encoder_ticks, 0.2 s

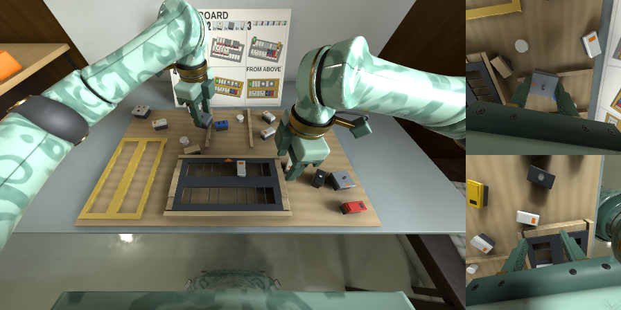R joints 101 38 -76 128 137 -126 40, 415 -128 883, 0 1 -100, -100 -8 0, 60. L joints 95 19 -66 85 130 -140 4, 581 91 888, 1 -1 -100, 94 -35 1, 44. Torso joints 178. Base. Head 0 54. Camera 216 0 1198, 58 0 -81, 0 -100 0
3192,2480,1187,3505,3610,615,2500,60,3133,2266,1302,3016,3530,459,2097,44,178,0,0,2048,2048,2667

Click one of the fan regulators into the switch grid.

3169,2620,1227,3561,3641,591,2404,60,3152,2255,1283,3047,3566,456,1943,35,177,0,0,2048,2048,2668
